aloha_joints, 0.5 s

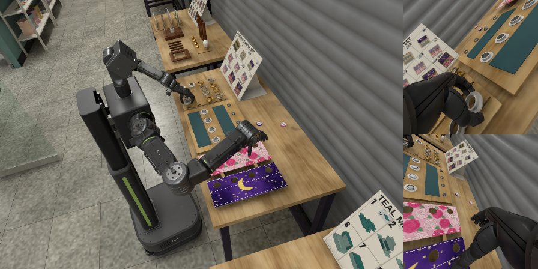R joints 114 88 -103 100 107 -66 -25, 469 -421 197, 0 0 -100, 82 57 0, 81, tips 13 -10 103, 18 89 104, 3 89 105, -11 90 102, -24 88 86. L joints 76 84 -103 135 40 -42 48, 398 255 17, 2 -1 -100, -92 39 -2, 42, tips 13 -11 104, 20 -65 105, 5 -65 105, -8 -34 54, -17 -34 48. Torso joints 687. Base. Camera 46 -1091 1065, 21 69 -70, 91 -40 -13
[1.322, 1.470, -1.796, 2.353, 0.706, -0.727, 0.830, 0.52, 0.013, -0.011, 0.104, 0.020, -0.065, 0.105, 0.005, -0.065, 0.105, -0.008, -0.034, 0.054, -0.017, -0.034, 0.048, 1.988, 1.536, -1.803, 1.739, 1.873, -1.153, -0.428, 1.00, 0.013, -0.010, 0.103, 0.018, 0.089, 0.104, 0.003, 0.089, 0.105, -0.011, 0.090, 0.102, -0.024, 0.088, 0.086, 0.687, 0.000, 0.000, 0.000]

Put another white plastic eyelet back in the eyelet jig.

[1.452, 1.182, -1.822, 2.323, 0.726, -0.891, 0.990, 0.47, 0.013, -0.013, 0.104, 0.020, -0.064, 0.105, 0.005, -0.064, 0.105, -0.008, -0.034, 0.053, -0.017, -0.034, 0.047, 1.996, 1.532, -1.795, 1.734, 1.876, -1.169, -0.424, 1.00, 0.013, -0.010, 0.103, 0.018, 0.089, 0.104, 0.003, 0.089, 0.105, -0.011, 0.090, 0.102, -0.024, 0.088, 0.086, 0.681, 0.000, 0.000, 0.000]
